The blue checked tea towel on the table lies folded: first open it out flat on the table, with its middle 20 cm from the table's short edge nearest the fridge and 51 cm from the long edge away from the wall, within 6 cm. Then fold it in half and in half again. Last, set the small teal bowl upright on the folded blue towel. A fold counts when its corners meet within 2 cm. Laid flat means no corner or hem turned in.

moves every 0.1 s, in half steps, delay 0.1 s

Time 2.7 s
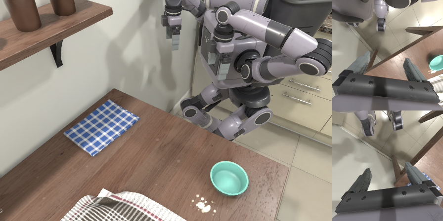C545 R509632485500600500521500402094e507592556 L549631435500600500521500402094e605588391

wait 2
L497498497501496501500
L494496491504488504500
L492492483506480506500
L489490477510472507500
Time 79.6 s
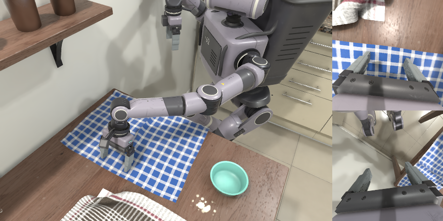C545 R509632485500600500521500402094e507592556 L456681366482595474416498553094e536634395

hold
hold
L500498497
L503494497
L517480503503500497500
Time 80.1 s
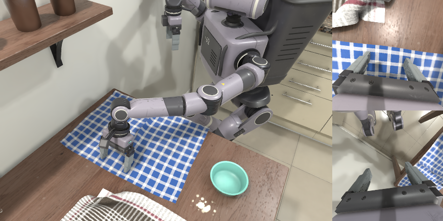C545 R509632485500600500521500402094e507592556 L456681365482595473415499553094e536634396

L538468510506500494500
L563474519510500493500
L586490528516500490500
L600500531518500487500
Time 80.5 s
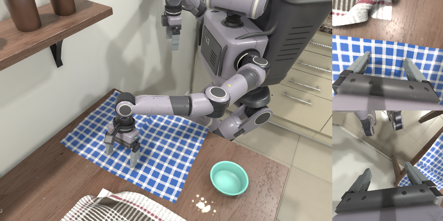C545 R509632485500600500521500402094e507592556 L463676367485596477416500554094e543631389

L603500533518500487500
L602498532518500487500
L602500532519500485500
L596504532517500486500
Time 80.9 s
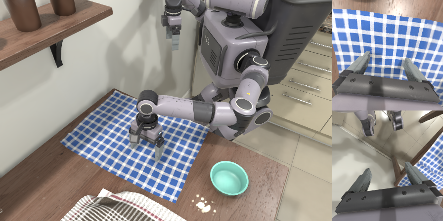C545 R509632485500600500521500402094e507592556 L486675374493599489416500554094e560633377

L589508530513500490500
L579516526509500494500
L565522523
L544520516
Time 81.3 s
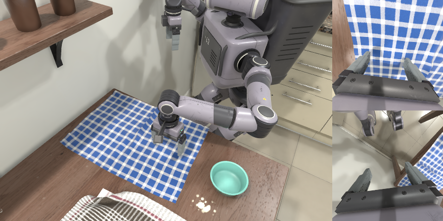C545 R509632485500600500521500402094e507592556 L507678381500600498416501554094e578635371

L524512510
L510506504
hold
hold
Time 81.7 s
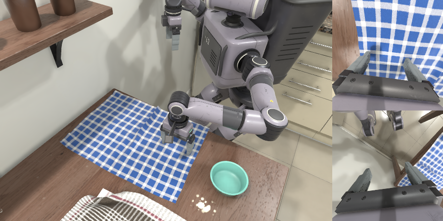C545 R509632485500600500521500402094e507592556 L511680383500600499416501554094e581636371

hold
hold
L499504504503500500500
L499508504
L499510501
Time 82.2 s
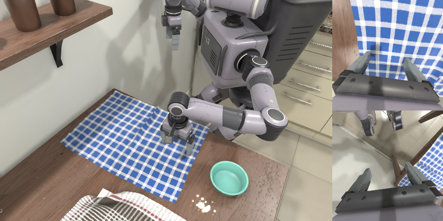C545 R509632485500600500521500402094e507592556 L511681383501600500416501554094e581636371

L500512500
L500512500
L500500500
hold
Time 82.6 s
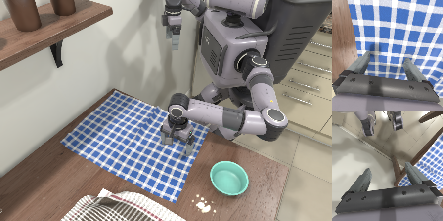C545 R509632485500600500521500402094e507592556 L511682383500600500416500554094e581636371

L500500500
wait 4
L500502500
L501506499
L503508497
L506508494500502500500
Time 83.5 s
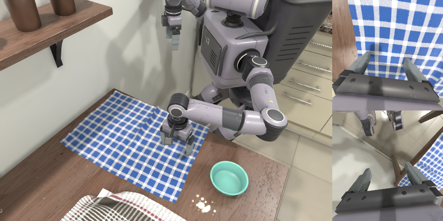C545 R509632485500600500521500402094e507592556 L511682383500600500416500554094e581636371

L510506487500504500500
L514506480500506497500
L514506477500508497500
L516506476500508497500
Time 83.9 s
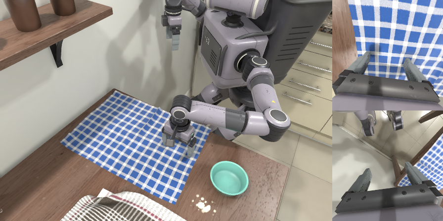C545 R509632485500600500521500402094e507592556 L512682381499600501417499556094e584637371

L511508480
L507508487499502499500
hold
hold
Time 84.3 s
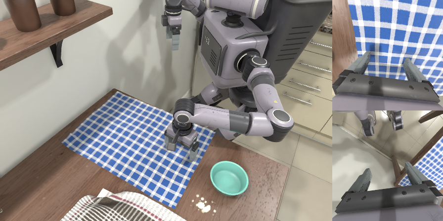C545 R509632485500600500521500402094e507592556 L514682378499600501420498560094e586637370

hold
R499496499 L503504497
R499484499e500484500 L503492497e497484500
R501468499e500466500 L501472499e497466500
R501454501e500456500 L500454500e497456500
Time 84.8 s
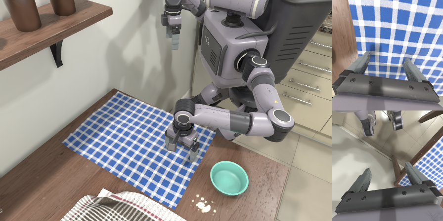C545 R509630485500600500521500402094e507591556 L515681377499600501420499560094e586636370

R500450500e501456499 L500450500e497456500
R499452499e501456499 L500452500e497458500
R500462500e499458501 L500460500e500458500
R501476501e497466503 L500476500e500464500
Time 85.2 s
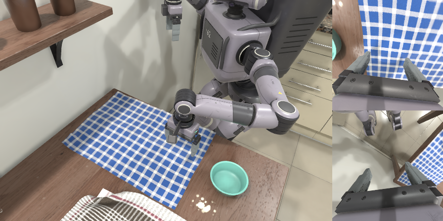C545 R509620485500600500521500402094e507581556 L515671377500600500420499560094e586626370

hold
hold
hold
hold
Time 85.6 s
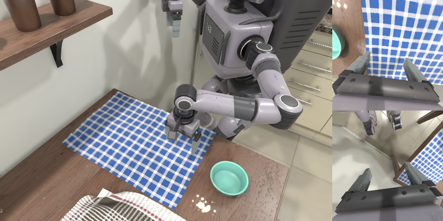C545 R509617485500600500521500402094e507577556 L515668377500600500420499560094e586622370

R500500500
Re494508497
Re485522493
Re477534488
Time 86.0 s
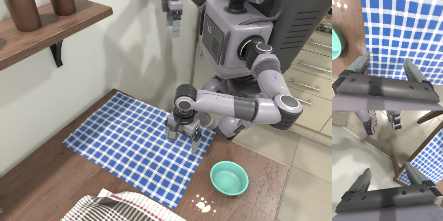C545 R509617485500600500521500402094e506577556 L515668377500600500420499560094e586622370

Re476538487
R499502499500502500460e477540486 L500500500500502500460
R497508494499508501460e482536487 L494500497500508500460
R497518486494518500460 L486500497500520500460
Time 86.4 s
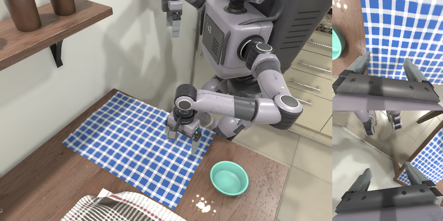C545 R509617485500600499520499402094e501585554 L514668377499600500421499561094e586622370

R493538470489538500500 L468500493501542499500
R488558456484560498460 L452500488501564499469
R484570446482570498478 L444500485500574500500
R481574446479572498500 L442500487500576500500
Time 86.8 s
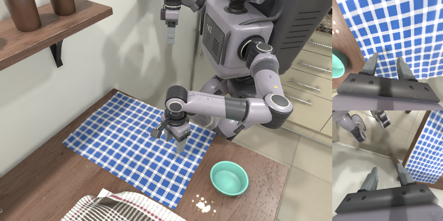C545 R507626477499600491486491401054e499590552 L507668375500600501447499585054e579622371

R479574447477572500500 L439500487500578500500
R476574447479574498500 L438500485500580500500
R476574447477574497500 L436500487500580500500
R478570446477572497500 L439500487500578500500
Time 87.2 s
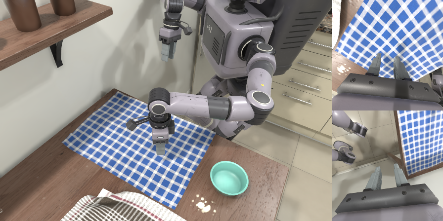C545 R504642465490597479437477426036e498595549 L494667372500600500503500600036e567622375

R482562439473570493500 L442500487500578500500
R485556431468568487500 L446500485497580500500
R482552428465566484500 L451504484492578497500
R482548425462564484500 L453506484484576496500
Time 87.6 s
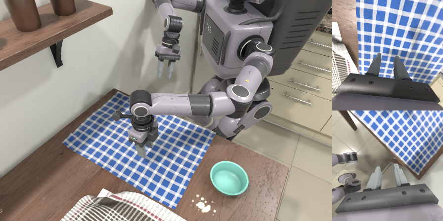C545 R500656452483593466408473472036e497601543 L482668369500600498558501581036e554621381

R482548422461564483500 L456506484480578494500
R481548423459564481500 L456508484479578496500
R479546428461562483500 L455508483480576497500
R482544433463558483500 L453508484482576496500
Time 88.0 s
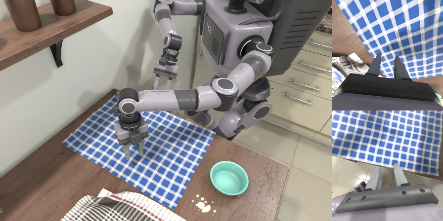C545 R496666435475583450404486524036e498610535 L472669365498598483593508536036e544620387

R486530452475542488500 L455508485480576494500
R492516472484524496500 L453508487480576494500
R496506487493510499500 L453508487480574494500
L456508487482570496500
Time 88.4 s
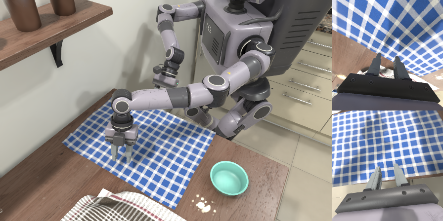C545 R494672426468577445413499550036e501617528 L462671362489595472598505480036e539621392

L469506491486550497500
L482502496493528499500
L490500498497514500500
hold
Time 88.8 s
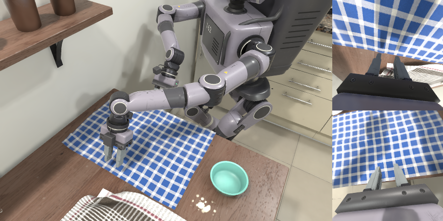C545 R494672426468577445414500550036e501618528 L456672361481593468586500449036e536622395

hold
R503504500 L501504499500498500500
R507510496 L500512500
R514522492499502499500 L500524500
